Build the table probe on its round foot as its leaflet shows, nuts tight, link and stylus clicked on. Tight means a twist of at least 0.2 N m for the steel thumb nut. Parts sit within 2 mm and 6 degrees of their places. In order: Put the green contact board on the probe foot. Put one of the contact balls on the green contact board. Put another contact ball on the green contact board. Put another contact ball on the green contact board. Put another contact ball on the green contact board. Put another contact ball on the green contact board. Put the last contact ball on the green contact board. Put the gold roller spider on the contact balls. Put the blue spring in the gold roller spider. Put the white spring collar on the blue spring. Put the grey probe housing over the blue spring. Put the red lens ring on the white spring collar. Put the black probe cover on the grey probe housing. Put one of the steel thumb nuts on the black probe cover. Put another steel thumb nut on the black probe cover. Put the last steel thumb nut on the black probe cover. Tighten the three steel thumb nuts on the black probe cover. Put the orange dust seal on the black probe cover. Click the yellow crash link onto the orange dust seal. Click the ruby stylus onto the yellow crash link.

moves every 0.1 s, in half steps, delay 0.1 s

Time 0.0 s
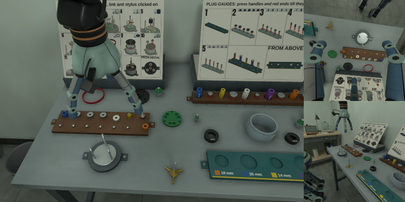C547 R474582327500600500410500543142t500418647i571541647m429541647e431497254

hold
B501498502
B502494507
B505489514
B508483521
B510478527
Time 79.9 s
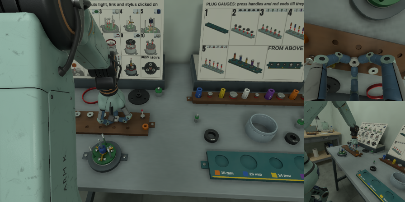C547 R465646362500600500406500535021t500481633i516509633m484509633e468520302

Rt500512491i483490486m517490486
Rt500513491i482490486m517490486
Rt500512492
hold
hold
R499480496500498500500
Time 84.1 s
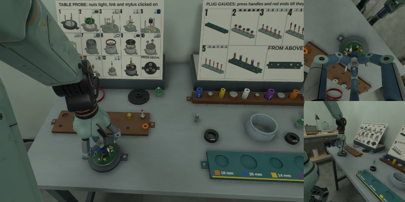C547 R460631325502600496402501479019t500482632i515508631m485509631e467501273

R500516500
R500508500
hold
hold
hold
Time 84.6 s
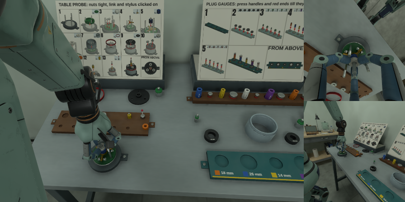C547 R460634325502600496402501479019t500482632i515508631m485509631e466502276

Rt500506496i490496494m509494494
Rt500500499i499500500m501500500
Rt500498500i502501500m498501500
Rt500496500i504502500m497502500
Rt500494501i505503500m495503500
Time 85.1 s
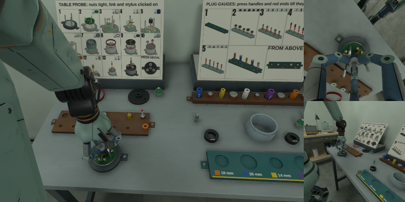C547 R460634325502600496402501479022t500480632i516509632m484509632e466502276

Ri505503500m495503500
Rt500497501i503502501
hold
R500488500t500492502i509505504m491505504
R499466499t500488509i519511514m481511515
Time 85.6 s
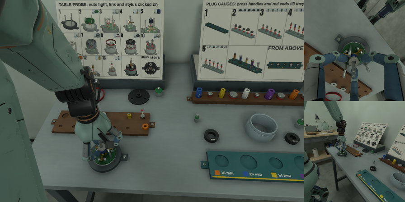C547 R460634325502600496402501479034t500475633i521512633m478512632e466502276

R510444501t500473513i528516513m472516514
R530428507t500466511i528516509m472516509
R558438513500502500500
R586472516500504500500i510506500
R605496520500504500500
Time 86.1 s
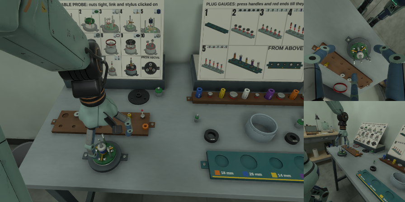C547 R469619327502600496402501480110t500437648i554531647m446531647e469498266

R607504520500504500500
R609504519501504499500
R610506518
R610504518501504499500
R607502518501504499500
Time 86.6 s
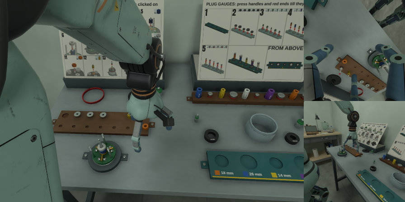C547 R498620332501600497401500483114t500435647i557533647m444532646e476500271

R607502518501504499500
R606504519
R603506519500504497500
R603504519501506499500
R605502518
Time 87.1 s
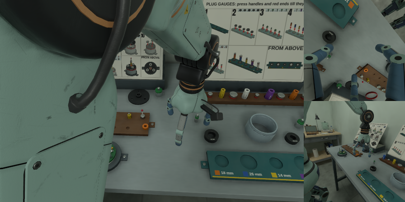C547 R527620337500600497401500487114t500435647i557533647m444532646e488505279

R607504518503504497500
R606506516
R605504518501504499500
R605504518501504499500
R605506520501504499500
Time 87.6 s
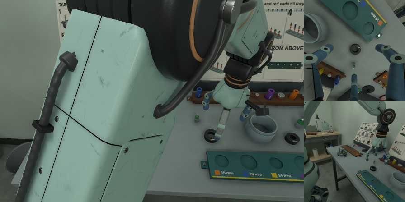C547 R556621342500600499400500491114t500435647i557533646m444532646e503515286

R606506522501504499500
R606504522501504499500
R605506520501504499500
R600514519501504499500
R579526515
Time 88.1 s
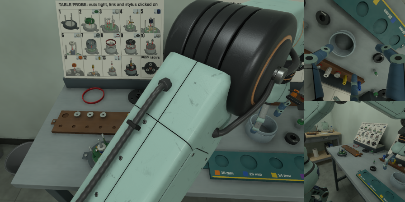C547 R584622347500600499400500495114t500435647i557533646m444532646e521532292

R545540509501502499500
R516536504
R503518500
hold
hold
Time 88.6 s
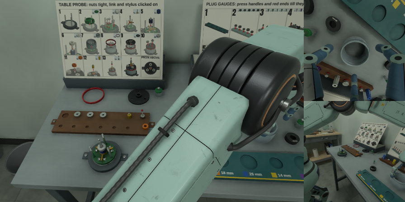C547 R593630349500600500400500496114t500435647i557533646m444532646e529544295

hold
R499520499
R499540496
R500546497
R501538499
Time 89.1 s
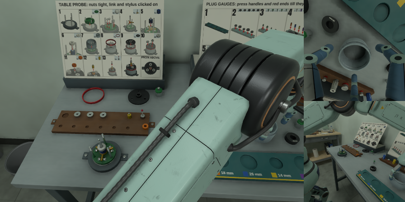C547 R593635348500600500400500496114t500435647i557533646m444532646e529545295

R500524500
hold
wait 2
R500500500
R500502500t500508500i495497500m505497500
hold
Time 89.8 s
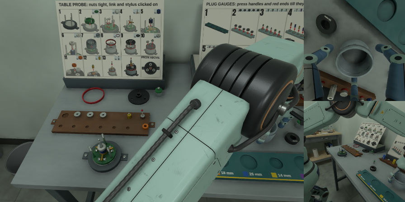C547 R593639348500600500400500496114t500435647i557533646m444532646e530547296

hold
Rt500501500i495497500m505497500
Ri495497500m505497500
Ri495497500m505497500
Rt500502500i495497500m505497500
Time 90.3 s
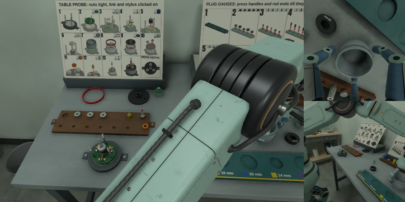C547 R593640348500600500400500496098t500442647i549528646m452528646e530547296

Rt500504500i495497500m505497500
Rt500504500i495497500m505498500
Rt500504500i499500500m500501500
Rt500503500i500501500m500501500
Rt500504500
Rt500504500
Ri494497500m505497500
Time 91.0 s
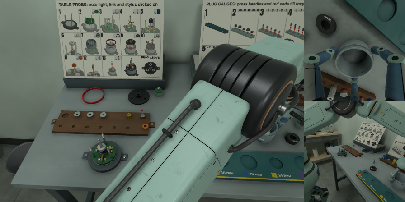C547 R593640348500600500400500496090t500448647i546527646m454527646e530547296

Rt500513499i481489498m518489498
Rt500522496i470482493m530482493
Rt500526495i467481491m533481491
R500496500
R500472500
R499444501
R496418501
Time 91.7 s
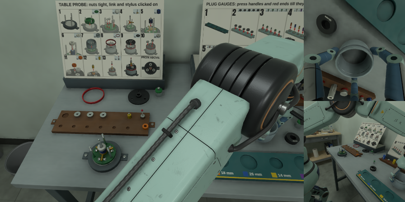C547 R593637348500600500400500496086t500450647i544525647m456526646e530546295

R490402499
R462418493
R431442487
R407466483
R395482480
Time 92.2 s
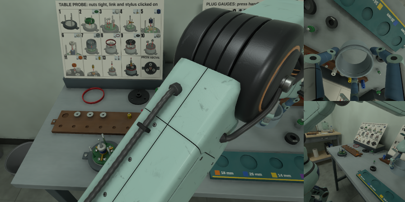C547 R585617347501600500400501496085t500450647i544525647m456525646e521532291

R390490480
R391492481
R391490481
R390490480
R391492478
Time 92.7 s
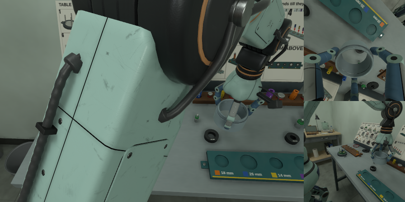C547 R556614342501600500400501496085t500450647i544526647m456526646e502513284

R393496480
R393494482
R393490482
R394492481
R393496480
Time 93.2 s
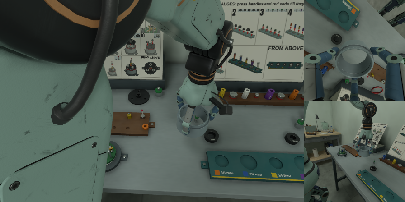C547 R526612336501600500400501496085t500450647i544525647m456526646e486503274

R391496481
R393492482
R394492484
R391492484
R391492484
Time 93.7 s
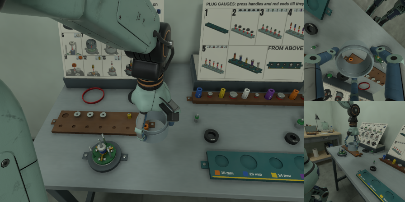C547 R497611331501600500400501496085t500450647i544525647m456526646e475497263

R394494484
R393494485
R395494485
R419502490
R445512493
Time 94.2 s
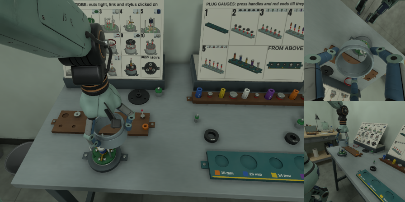C547 R467610326501600500400501496085t500450647i544525647m456526646e470495256

R473508498
hold
Ri469481491m533483491
hold
R499502501
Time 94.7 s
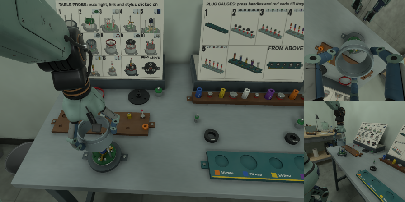C547 R460611325501600500400501496085t500450647i544525647m456526646e469495257

R500514503499500501500
R503528503
R503540503
R501546501
R499548501
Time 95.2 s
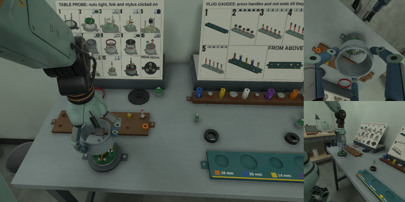C547 R460617325500600499400500496085t500450647i544525647m456526646e469497262

R499548501
R500544500
R503538497
R501522496i467482491m532481491
hold
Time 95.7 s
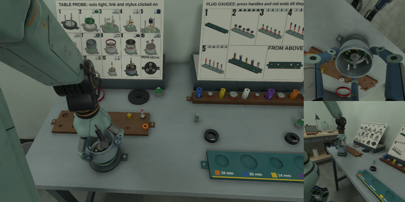C547 R460630326500600499400500496085t500450647i544525647m456526646e468500271

hold
hold
hold
R500502500
R500508500
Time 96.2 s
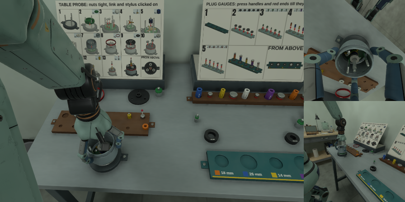C547 R460631325500600499400500496085t500450647i544525647m456526646e467500272

R499510499
R500508497
R501508499
R500508500
R500508500
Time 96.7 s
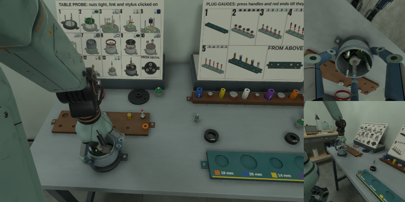C547 R460634325500600499400500496085t500450647i544525647m456526646e467501274

R500508500
R500510500
R500510500
hold
hold
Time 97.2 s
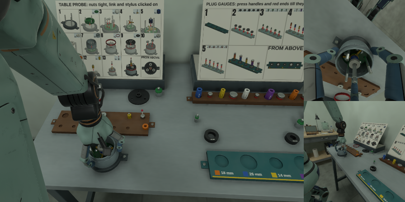C547 R460636325500600499400500496085t500450647i544525647m456526646e467502276

hold
R500502500t500513499i483491498m517490498
Rt500499500i500500501m500500501
Rt500498500i502501500m498501500
Rt500496500i503502500m497502500
Rt500490500i508505500m492505500
Rt500489500i509505500m491505500
Rt500493500i506503500m494503500
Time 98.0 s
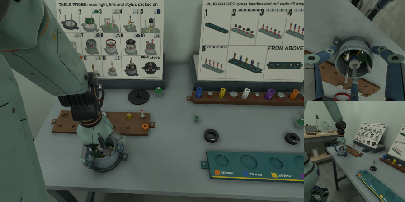C547 R460636325500600499400500496100t500442647i550529647m450529647e467502276

hold
hold
hold
R500486500
R501464501
R500440506t500504500i498499500m502499500
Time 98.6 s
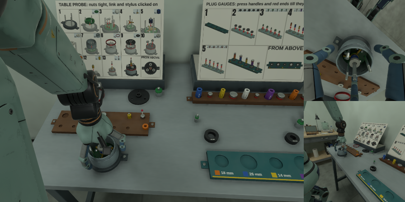C547 R460634325500600499400500496108t500438647i554531647m446531647e467502275

R497418514500498500500t500509500i492495500m509495500
R487428535500494500500t500504500i497499500m503498500
R476460566500488500500t500508500i491495500m509495500
R467490592499482499500t500496500i503502500m497502500
R466502599500482500500
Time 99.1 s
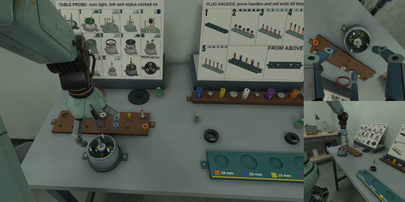C547 R457619336500600499401500489093t500446647i547527647m453527647e467499269

R464504600501482501500
R466506599501482501500
R467508600501482501500
R467508603501482501500
R467506603503482500500
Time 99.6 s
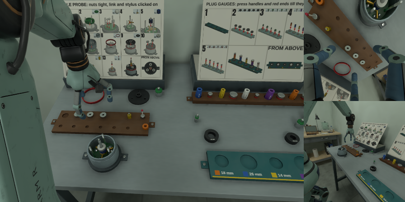C547 R447620363500600499404499472103t500440647i552530647m449530647e462510289

R466506599503482500500
R464508597503482500500
R463510599503482500500
R468530588501484501500
R478560561501488501500
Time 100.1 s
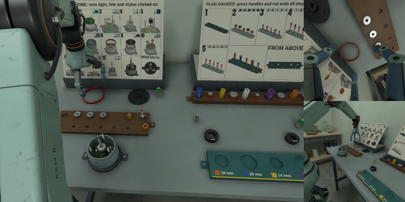C547 R437622390500600499410500456103t500440647i552530647m449530647e456529309

R487572535
R494566514503498500500
R500546503
R501518499
R501504499
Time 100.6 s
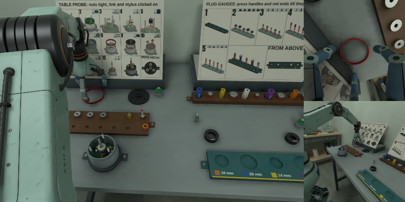C547 R435637397500600499412500452103t500440647i552530647m449530647e453544318

hold
hold
R501512501
R503524500
R501528501
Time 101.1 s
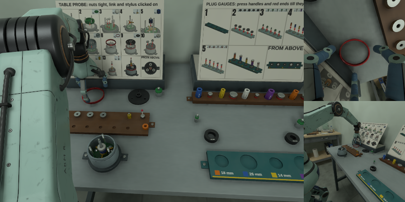C547 R435639397500600500412500452103t500440647i552530647m449530647e453544318

R501524501
R500514500
R500504500
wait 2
R499502499
R499504496t500507500i497498500m503498500
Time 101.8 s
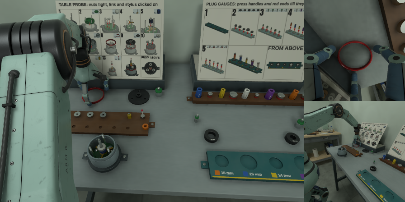C547 R435643397500600500412500452103t500440647i552530647m449530647e453546319

hold
R500500500
Rt500501500i497498500m503498500
Ri496498500m504498500
hold
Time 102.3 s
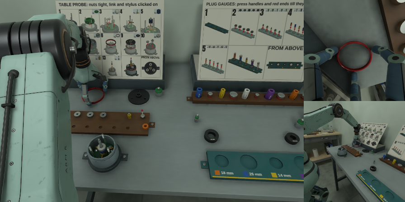C547 R435644396500600500412500452094t500447647i549528647m452528647e453546319

Rt500502500i496498500m504498500
Ri496498500m504498500
Rt500503500i501500500m500500499
Rt500502500i496498500m504498500
Rt500505499i492496499m508495499
Ri491495499
Rt500505499m508495499
Rm507496500
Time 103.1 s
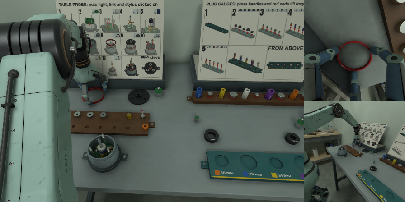C547 R435644396500600500412500452085t500449646i544525647m457525646e453546319

Rt500507500i491495499m509495499
Rt500509500i489494499m510494499
Rt500510500i488493499m512493499
R500502500t500511499i485492497m515492496
R500482500i484491496m516491496
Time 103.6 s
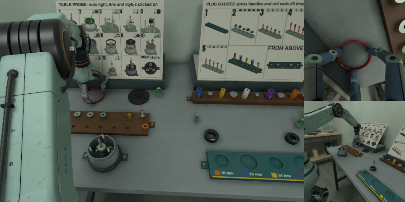C547 R435643396500600500412500452075t500455646i540523646m460522646e453546319

R500456500t500512498i483490495m517491495
R500424500t500514498i481490495m518490495
R501406496t500515497i480490494m519489494
R509408477i478489494m520489494
R516418453t500517496i477489493m521488493
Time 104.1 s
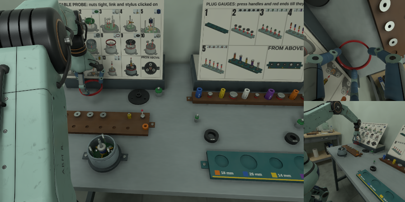C547 R435629396500600500412500452075t500455647i540522646m461522646e454539315

R524440428
R530460411t500518496i475488492m523486492
R533470405t500519496i474487492m524486492
R532472407
R533472405
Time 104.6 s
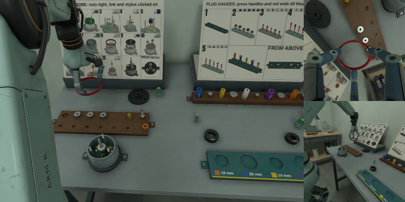C547 R442613377500600501412500452075t500455647i540522646m461523646e459517298

R533470405
R534468407
R534466407
R533466408
R533468405
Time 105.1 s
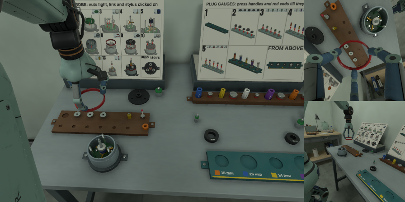C547 R451605351500600501412500452075t500455647i540522646m461523646e465502275

R533470403
R530480408
R523520432
R513564459
R506590483
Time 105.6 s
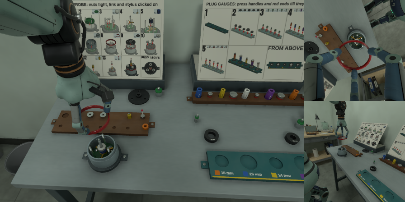C547 R459601327500600501412500452075t500455647i540522646m461523646e470495253

R503596497t500508496i489493494m511494494
R500586500t500506494i489493483m512493483
R500474500t500489496i488492494m512493494
Rt500489497i493496498m507496498
Rt500491497i499499504m500500504
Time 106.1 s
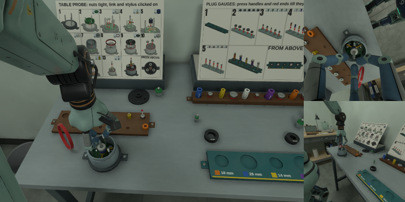C547 R460616326500600499412500452015t500475639i509505629m491505629e469496261

Rt500499495i497498501m503499501
Rt500504495i496498500m504498500
R500498500t500505497
hold
hold
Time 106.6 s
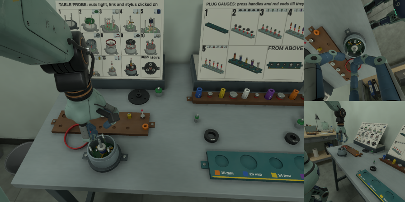C547 R460613325500600500412500452014t500469633i506503634m494503634e469496258

hold
hold
Rt500498501i497499498
Rt500501500i492496494m508497494
Rt500498500i497499498m503499499
Rt500501499
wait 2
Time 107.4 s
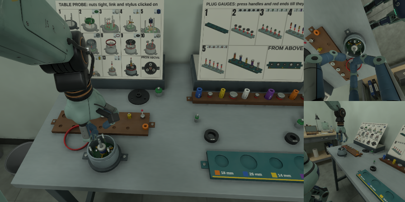C547 R460613325500600500412500452012t500471633i507501634m494502634e469496258

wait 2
Rt500497502i496500498m504500498
Rt500501500i490497493m509497493
Rt500506498i486494488m514494489
Rt500509496i484493486m515493487
hold
Rt500503499i485497489
Rt500506502i498505501m501505501
hold
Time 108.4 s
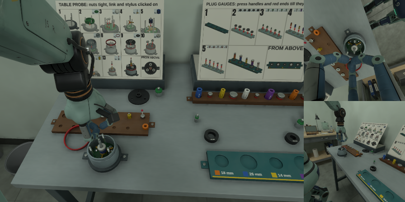C547 R460613325500600500412500452007t500478630i505496631m495496631e469496258

Rt500506502
Rt500506501
R499502501t500503501i504505499m496505500
R484514510503500500500t500489500i516512499m484512499
R463528522507500499500t500480503i525516506m475516506
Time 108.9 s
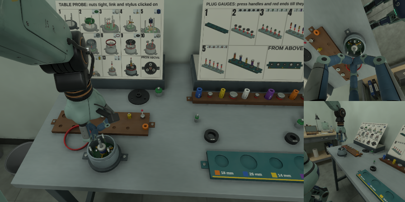C547 R460613325500600500412500452003t500487633i507502634m493502633e469496258

R445544532511500500500t500475510i530518512m470518512
R432554539514500500500t500465513i531518512m469518512
R428558541514500500500t500472510i524514507m477513507
R426556539514500500500m485508503
R435550534513500501500m493504501
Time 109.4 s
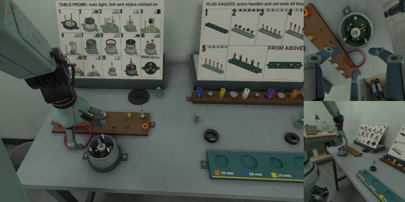C547 R445625334501600509412505453089t500447646i545526646m455526646e463500271

R446544528513500501500
R469528517
R487510507t500499500
hold
hold
